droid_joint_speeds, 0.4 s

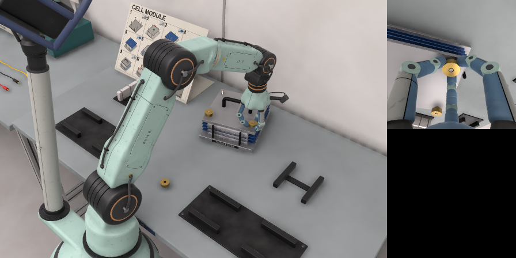R joints 10 20 86 2 63 168, 506 -83 94, 0 0 -100, -100 -3 0, 23, tips 0 -19 147, 16 9 147, -18 11 146. Torso joints 169. Base. Camera -400 -621 991, 56 50 -66, 65 -76 -2

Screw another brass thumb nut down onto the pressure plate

[0.00, 0.00, 0.00, 0.00, -0.01, -0.58, 0.85, 0.000, -0.027, 0.010, 0.035, 0.016, 0.015, -0.032, 0.024, 0.015, 0.000, 0.000, 0.000, 0.000]
